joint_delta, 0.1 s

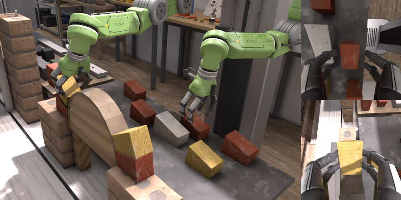R joints -15 22 50 21 105 124 -32, 606 -194 166, 0 -53 -85, -100 0 -1, 49, tips 18 -34 146, 18 32 145, -18 32 146, -18 -33 146. L joints -17 -66 73 87 46 -111 53, 286 94 82, 0 -17 -99, -100 0 0, 65, tips 19 41 146, 18 -40 146, -18 -41 146, -18 41 146. Torso joints 688. Base. Camera 958 644 550, -58 -69 -44, -77 64 3

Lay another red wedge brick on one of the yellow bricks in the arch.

R496504486503505492512485t500531489i500457480m500456480r500544481 L495524469479479541480501t500500500m500500500r500500500 B500500500
